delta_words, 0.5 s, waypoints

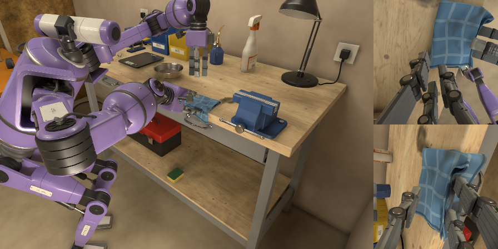R 23 469 871, 55 50 67, -32 87 -39, 45. L 45 386 980, 1 100 -10, -22 -9 -97, 10. Camera 1397, 0 55 84, 100 0 0

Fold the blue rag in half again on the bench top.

R right 0 tipaway 0 L right 22 down 28 near 32 tipaway 4 cw 20 tipright 1 close 10
